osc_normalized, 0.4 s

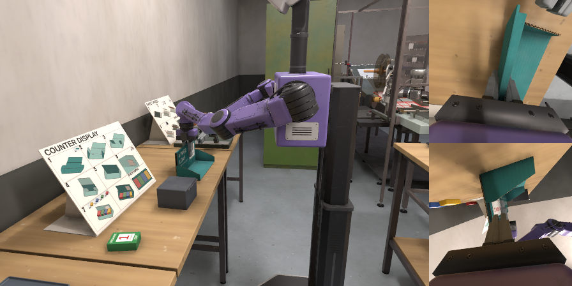R 490 -250 987, 27 91 -31, -96 28 1, 4. L 529 -136 950, 0 0 -100, -99 10 0, 14. Base. Camera 178 1159 1374, 16 -95 -27, -99 -16 -3

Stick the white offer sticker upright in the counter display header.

[0.116, -0.037, 0.008, 0.000, -0.001, 0.206, 0.36, 0.000, 0.000, 0.000, 0.000, 0.000, 0.000, 0.76, 0.000, 0.000, 0.000]
